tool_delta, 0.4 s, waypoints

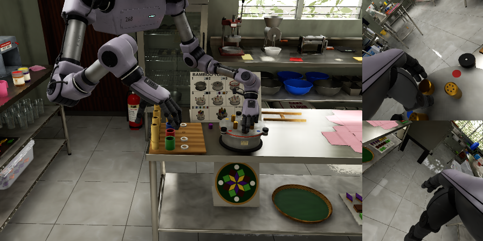R -67 392 830, 0 100 0, 99 0 -12, 96, tips 15 -12 123, 26 105 124, 5 106 125, -16 106 122, -40 102 103. L 311 678 1365, 0 100 1, 17 -1 98, 39, tips 15 -19 125, 23 -73 126, 5 -74 125, -11 -40 66, -27 -37 59. Base. Camera 806, 0 43 90, 100 0 0

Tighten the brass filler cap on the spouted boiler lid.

R500500500500500500500t500500500i500500500r500500500 L500500500500500400499t500500500i500499500m500501500r500500500l500500501 B500500500
